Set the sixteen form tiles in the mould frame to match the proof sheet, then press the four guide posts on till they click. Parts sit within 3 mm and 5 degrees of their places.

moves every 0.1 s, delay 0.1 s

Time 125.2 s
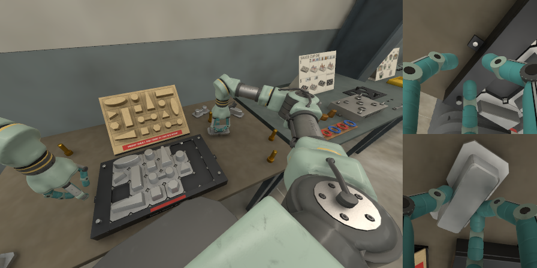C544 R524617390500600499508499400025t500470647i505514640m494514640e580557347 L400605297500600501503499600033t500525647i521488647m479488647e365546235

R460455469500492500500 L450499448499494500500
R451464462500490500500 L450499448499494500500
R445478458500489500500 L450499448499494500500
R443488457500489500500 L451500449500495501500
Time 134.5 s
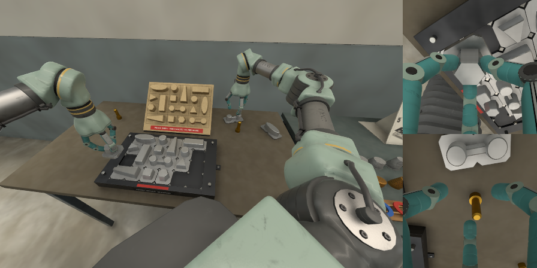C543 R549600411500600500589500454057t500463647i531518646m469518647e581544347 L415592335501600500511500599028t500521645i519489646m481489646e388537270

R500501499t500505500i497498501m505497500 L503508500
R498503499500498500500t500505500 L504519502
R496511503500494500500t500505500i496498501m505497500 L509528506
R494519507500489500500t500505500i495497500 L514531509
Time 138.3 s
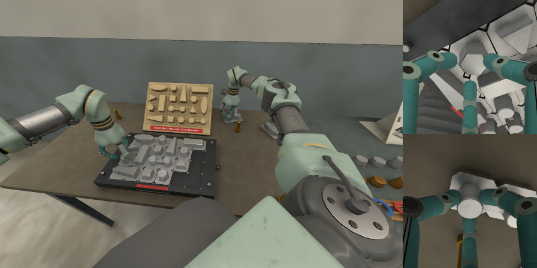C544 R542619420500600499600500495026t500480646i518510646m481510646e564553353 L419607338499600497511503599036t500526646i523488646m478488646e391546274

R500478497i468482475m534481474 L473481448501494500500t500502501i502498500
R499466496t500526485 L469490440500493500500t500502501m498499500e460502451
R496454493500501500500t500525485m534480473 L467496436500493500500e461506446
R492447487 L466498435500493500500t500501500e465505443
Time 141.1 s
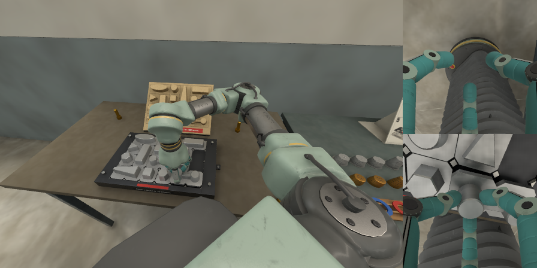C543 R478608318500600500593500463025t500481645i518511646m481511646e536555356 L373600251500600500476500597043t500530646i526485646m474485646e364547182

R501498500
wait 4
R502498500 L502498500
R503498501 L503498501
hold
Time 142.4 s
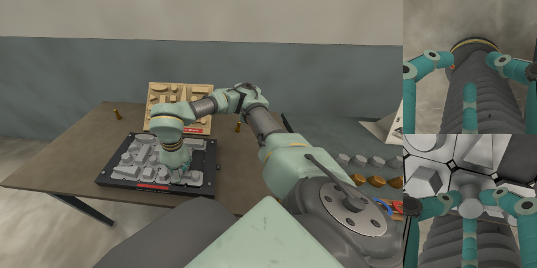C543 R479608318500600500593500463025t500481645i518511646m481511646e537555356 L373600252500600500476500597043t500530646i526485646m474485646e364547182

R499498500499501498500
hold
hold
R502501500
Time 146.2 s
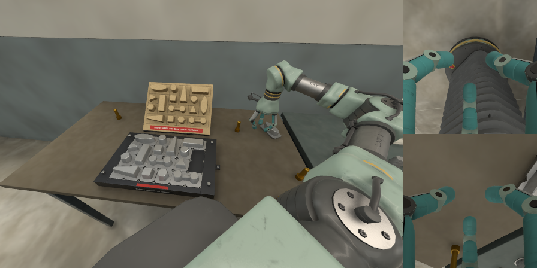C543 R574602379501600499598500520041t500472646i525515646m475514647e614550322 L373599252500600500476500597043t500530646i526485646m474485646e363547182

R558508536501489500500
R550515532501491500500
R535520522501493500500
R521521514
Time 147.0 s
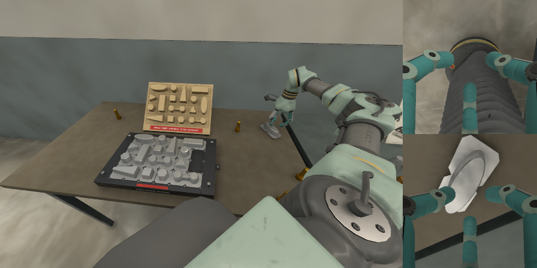C543 R601612396500600499593500535041t500472646i525515646m475514647e610551326 L373599252500600500476500597043t500530646i526485646m474485646e363547182

hold
hold
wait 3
R498498498
R497498498
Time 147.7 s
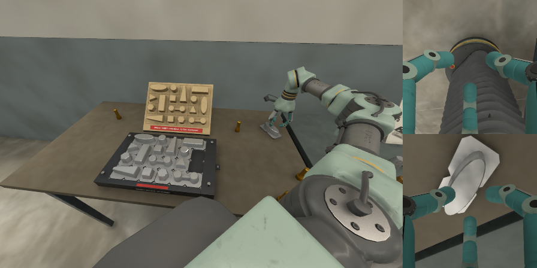C543 R601612396500600500593500536041t500472646i525515646m475514647e610552326 L373599252500600500476500597043t500530646i526485646m474485646e363547182

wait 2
R500498499
hold
Rt500497501i503501501m498501500
R499500499t500491501i507504501m493504500
R498503498t500492500i507504500
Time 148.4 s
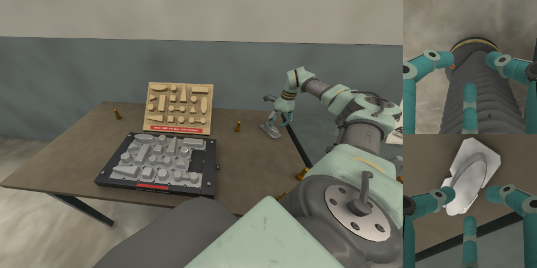C543 R600612396500600500593500536041t500472646i525515646m475514647e610551326 L373599252500600500476500597043t500530646i526485646m474485646e363547182

R498510498
R499517498
R500517498
R500512498
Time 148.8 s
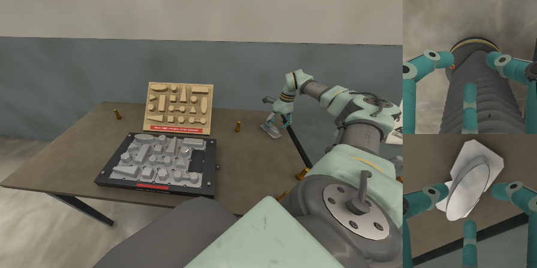C543 R600615396500600500593500536056t500464646i532518646m469518647e610552326 L373599252500600500476500597043t500530646i526485646m474485646e363547182

R500505499
R500501499
hold
hold
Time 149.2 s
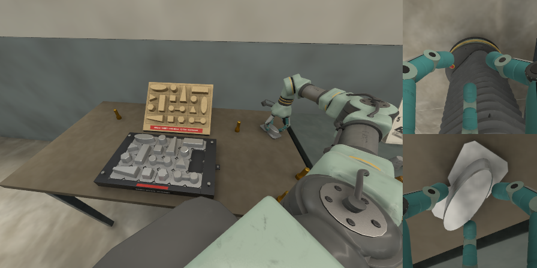C543 R600619396500600500593500536057t500464646i532519646m469518647e610553326 L373599252500600500476500597043t500530646i526485646m474485646e363547182

R499499498t500506500i495497500m506496500
R499500498t500512500i490494500m511494500
Ri490494500m511494500
R500500499t500506500m500500499
Rt500511495i488491494m513490493
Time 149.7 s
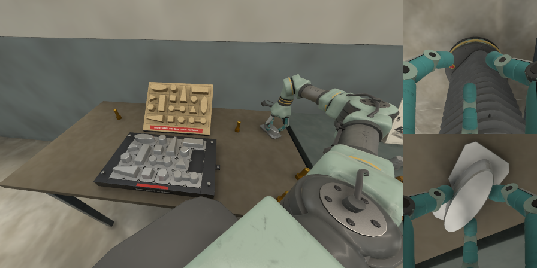C543 R600619395500600500593500536044t500470647i526516647m475516648e610553326 L373599252500600500476500597043t500530646i526485646m474485646e363547182

R500500499t500522489i475483484m527482483
Rt500531483i466477475m536476475
Ri472478480m529477480
R499496498t500533482i483477486m517476485
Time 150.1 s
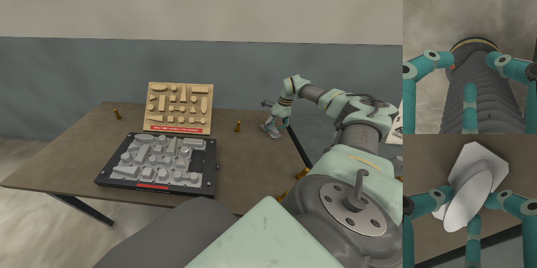C543 R600620395500600500593500536031t500470646i514516642m488516642e610553326 L373599252500600500476500597043t500530646i526485646m475485646e363547182

R496491497t500531484i494477492m506475491
R488479492500501500500t500532484i495476492m505475491
R476465486501503500500m504474491
R459451476501505500500t500533483i497476491m503474490
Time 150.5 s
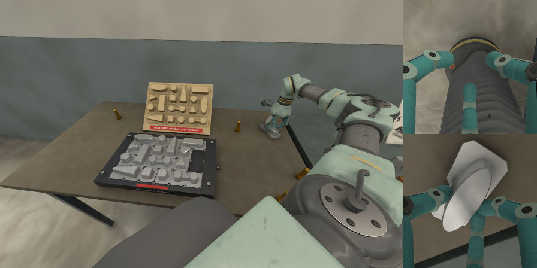C543 R598618394500600499593500536026t500469646i507515640m494515641e611552325 L373599252500600500476500597043t500530646i526485646m474485646e363547182

R446445468500507500500i498476492m502474491
R436449463500509500500
R433459461499510500500t500534482i500476492m500474491
R431474461499510500500t500535482i501475493m499474492e490493510
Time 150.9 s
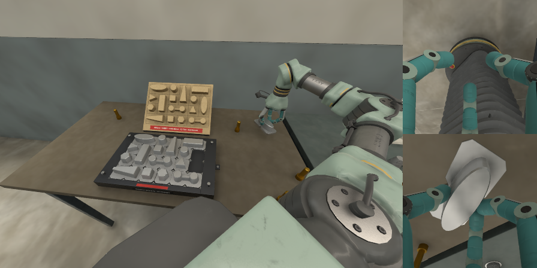C543 R581601385500600500596500528025t500468647i507513641m494513641e613550323 L373599252500600500476500597043t500530646i526485646m474485646e363547182

R431485461499509501500i502475493m498473492e486493515
R431493460499509501500i503475494m497473493e482492517
R432497460500509501500
R432497460500510501500i504475493m496474493
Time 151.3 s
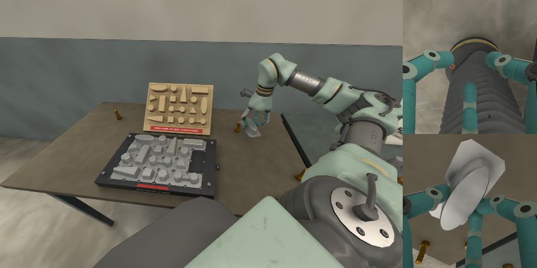C543 R560595373501600500598499518025t500467647i508512641m493512641e610549327 L373600252500600500476500597043t500530646i526485646m474485646e363547182

R432497460500510501500
R432498460499510501500
R432499460499509501500
R432502461499509501500
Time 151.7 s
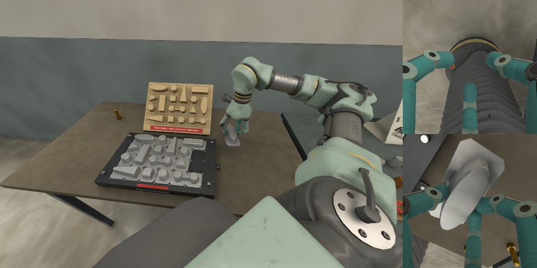C543 R532595358500600501600500504025t500466647i508511641m493511641e598547337 L373599252500600500476500597043t500530646i526485646m474485646e363547182

R433506461499509501500
R439514465499509501500
R449522469500507501500t500537481i504476494m496475493
R466526479500505501500
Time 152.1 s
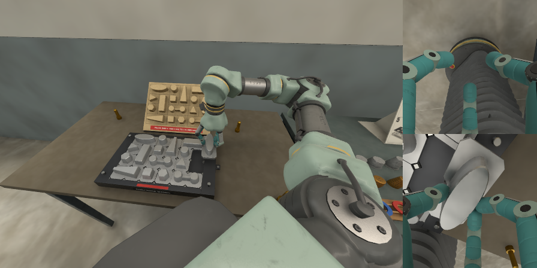C543 R508597344500600500600500493025t500466647i509511641m492511641e577548350 L373600252500600500476500597043t500530646i526485646m474485646e363547182

R481526487
R493518495
R499510498500501500500
hold
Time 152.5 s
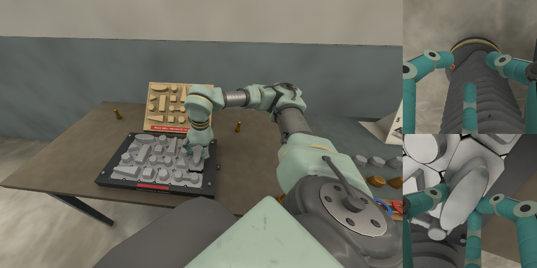C543 R499606339500600500599500489025t500466647i509511641m492511641e567554353 L373600252500600500476500597043t500530646i526485646m474485646e364547182

hold
R501498500500500501500t500538480m496475494
hold
hold
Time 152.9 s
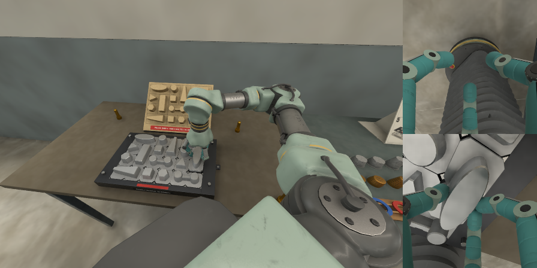C543 R498608339500600500599500488025t500466647i509511641m492511642e567555353 L373600252500600500476500597043t500530646i526485646m474485646e363547182

R501498499
R501499499
R501501499
R501504499
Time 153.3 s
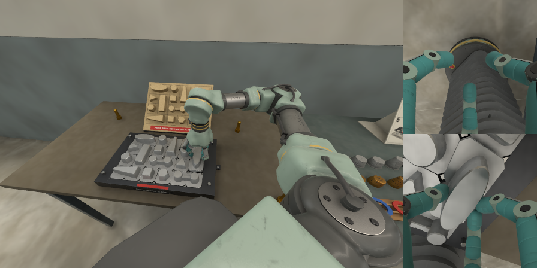C543 R498608339500600500599500488026t500466647i509511641m492511642e567555353 L373600252500600500476500597043t500530646i526485646m474485646e363547182

R501506499
R500506499500499499500
R500505499501499498500
R500504500501500498500i505476495
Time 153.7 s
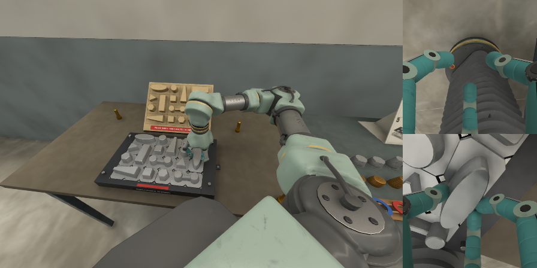C543 R498611338500600500599500489026t500466647i509511641m491511642e567556353 L373600252500600500476500597043t500530646i526485646m474485646e363547182

hold
hold
Rt500530487i501483496m499482495
Rt500511497i500496499m501496499
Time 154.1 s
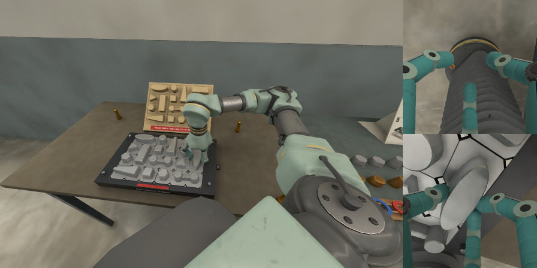C543 R498612339502600500599498489026t500466647i510511642m491511642e565556354 L373600252500600500476500597043t500530646i526485646m474485646e363547182

R501496500t500499500i501500500m499500500
R501490499t500498500i502501500m498501500
R501480499t500497500i504501501m496501501
R503473500t500496499i504502500m496502500
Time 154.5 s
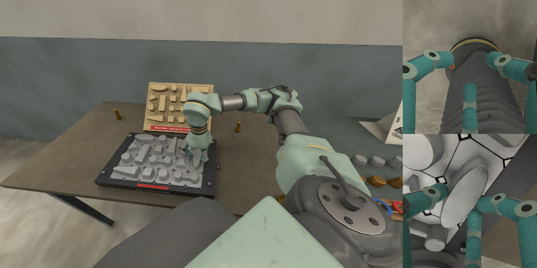C543 R498610339502600500599498489029t500464647i510512642m490512642e565556353 L373600252500600500476500597043t500530646i526485646m474485646e363547182

R508475507500499500500t500495500i514505503m485506503
R516483516500498500500t500499500i516505503m483505503
R528491530499496501500t500503500i515504503m485504503
R540496542499494501500t500505500i509502502m491502502
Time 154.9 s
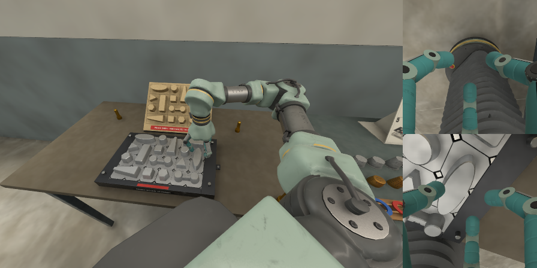C543 R502603342502600501600498490049t500460647i524516645m476517645e568551353 L373600252500600500476500597043t500530646i526485646m474485646e364547182

R549499551500494501500t500503500m495501501
R553499555501493500500i503500501
R554499556501493500500
R553499557500492500500m499500500
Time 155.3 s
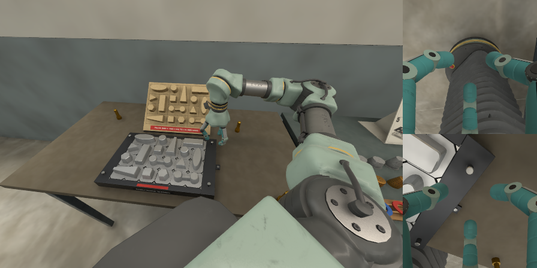C543 R518602360501600500600499498055t500464647i530518646m470518646e584549346 L373599252500600500476500597043t500530646i526485646m475485646e363547182

R553499556500493500500
R553499556500493500500
R552499555501493500500
R549500552501493500500
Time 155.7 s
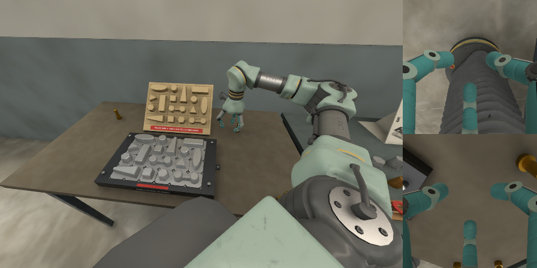C543 R537602381500600499600500507055t500464647i531517646m469518646e594548341 L373600252500600500476500597043t500530646i526485646m474485646e363547182

R540501543501494500500
R530504531501495500500
R516506517
R507506507
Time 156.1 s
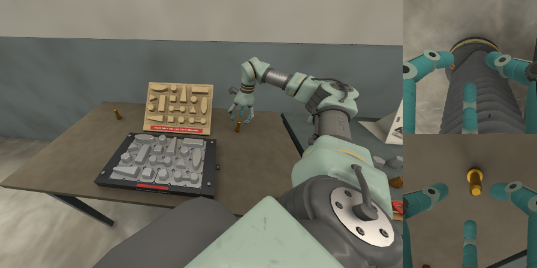C543 R550603395500600499599500513055t500464647i531517646m469518646e594548340 L373599252500600500476500597043t500530646i526485646m474485646e363547182

R501504501
hold
hold
hold
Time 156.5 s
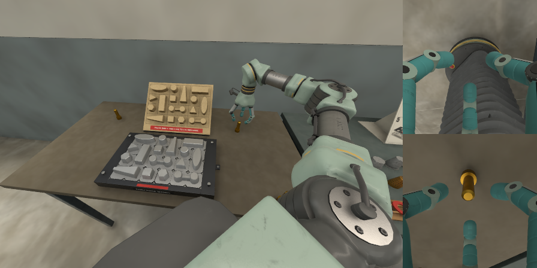C543 R552605397500600500599500515055t500464647i531517646m469518646e594549340 L373600252500600500476500597043t500530646i526485646m474485646e363547182

R500502499t500504500i497498500m503498500
R499506498t500512500i490495500m510494500
R499515498t500509500i493496500m507496500
R498522498t500508498i490494497m510494497
R499528498t500502500i498499500m502499500
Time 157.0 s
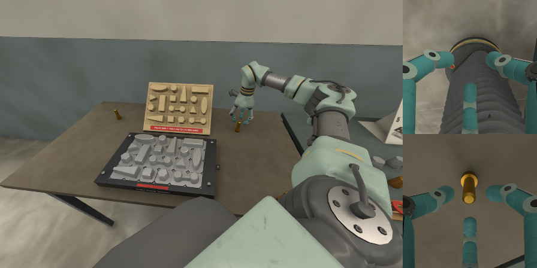C543 R552608397500600500599500514040t500473647i525514647m476514646e594549340 L373599252500600500476500597043t500530646i526485646m474485646e363547182

R499528498t500506498i492496497m507496497
R500522498t500516494i481490491m518489491
R500514499t500503499i497498499m503498499
R500506499t500509497i489494495m511493495
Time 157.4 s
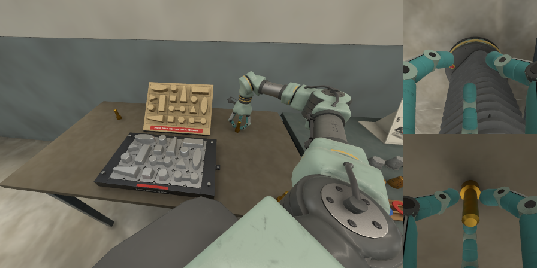C543 R552617397500600500599500514028t500477645i519511645m481511645e594553340 L373600252500600500476500597043t500530646i526485646m474485646e363547182

Rt500491505i510506506m490506506
Rt500492504i511506506m490506506
Rt500490504i512507506m488507506
Rt500497500i504502501m496503501
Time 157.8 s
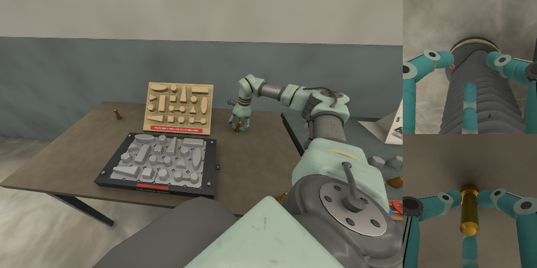C543 R552620397500600500599500515026t500478646i518511646m482510646e594554341 L373599252500600500476500597043t500530646i526485646m474485646e363547182

Ri499499499m501500499
Rt500501499
R501499499t500501500i498499499
R502499499
hold
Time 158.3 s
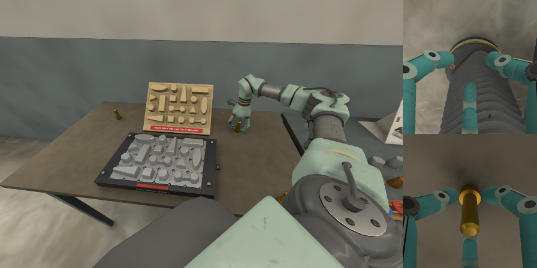C543 R552620397500600500599500515033t500476646i521512647m479513647e594554341 L373599252500600500476500597043t500530646i526485646m474485646e363547182

hold
hold
R500499498t500504500i496498500m504497500
Rt500505500m505497500
R500500498t500505500i496497500
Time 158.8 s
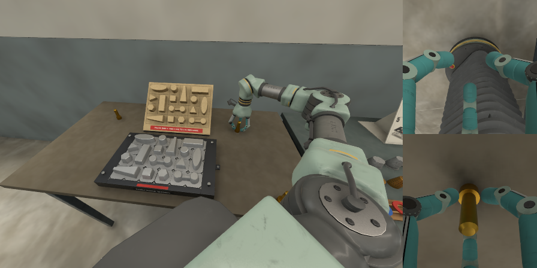C543 R552620397500600500599500514029t500478647i520511647m480512647e594554340 L373599252500600500476500597043t500530646i526485646m474485646e363547182

Rt500505500i495497500m505497500
Rt500505500m505497500
Rt500501499i498499499m502499499
R500498499t500507497i491495495m509495495
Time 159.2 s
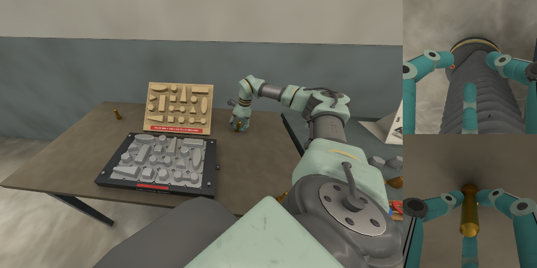C543 R552621396500600500599500514017t500483647i515508647m486508647e594554340 L373600252500600500476500597043t500530646i526485646m474485646e363547182

Rt500513493i484491490m515491490
R500496499m515491491
R497491498t500514493i483490490m516491490
R489480494t500514493i483489490m516491490
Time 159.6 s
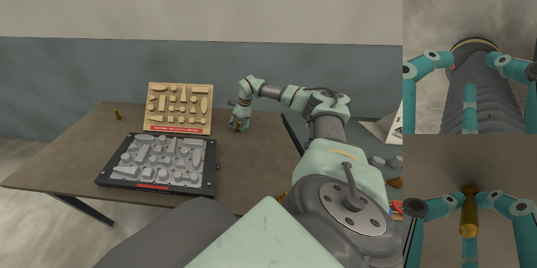C543 R552620396500600500599500514012t500485646i512508645m489506645e594554340 L373599252500600500476500597043t500530646i526485646m474485646e363547182

R479468488m517491490
R462456480
R449450473t500516492i482488488m519489488e483480510
R438452468t500517491i480487486m520488486
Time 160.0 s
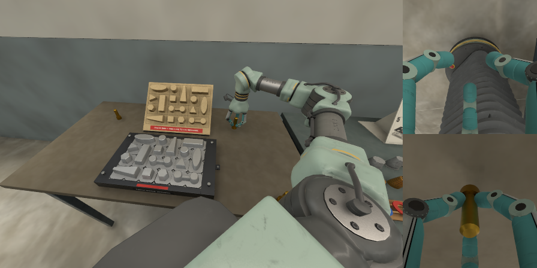C543 R543609392500600500599500515012t500486646i512507645m489506645e593551341 L373599252500600500476500597043t500530646i526485646m475485646e363547182

R435459466t500519489i478486484m522487484
R434473465t500518490i479487485m521488485
R434484466t500517491m520488486
R434493466i480487486m520489486
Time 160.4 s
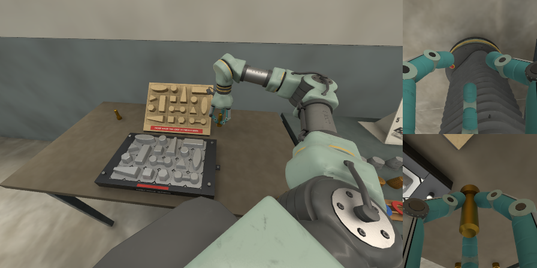C543 R519597380501600500599499514011t500486646i512507645m489506645e583545347 L373600252500600500476500597043t500530646i526485646m474485646e363547182

R434497466
R435498465i481487487m519489487
R435498465t500516491
R435498465
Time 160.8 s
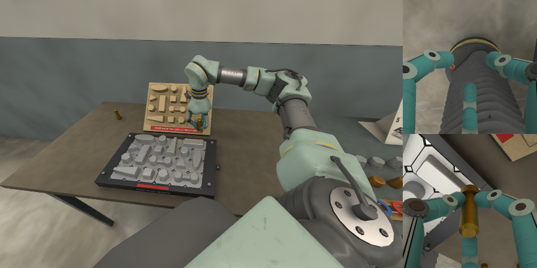C543 R498596370501600500599499515011t500486646i512507645m489506645e566544353 L373600252500600500476500597043t500530646i526485646m474485646e363547182

R434498466
R434499466
R434499466
R435498466
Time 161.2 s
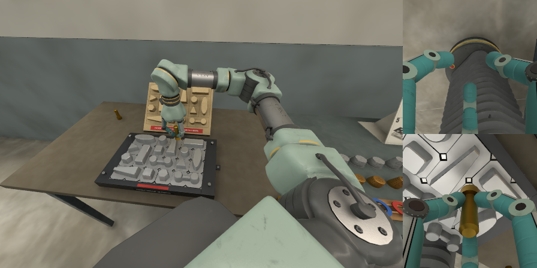C543 R471596356501600500599499514011t500486646i512507645m489506645e544544356 L373600252500600500476500597043t500530646i526485646m474485646e364547182

R435498466
R435498466
R435498466e433504480
R436498466
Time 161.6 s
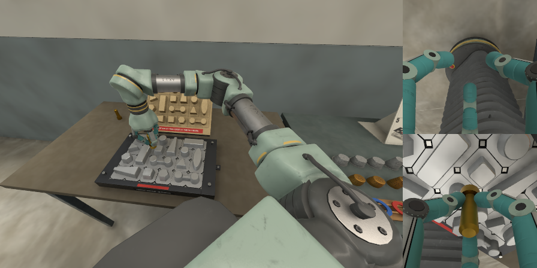C543 R447596344501600500599499514011t500486646i512507645m489506645e519544353 L374600252500600500476500597043t500530646i526485646m474485646e364547182

R436498466
R436499466
R436501467
R442507469
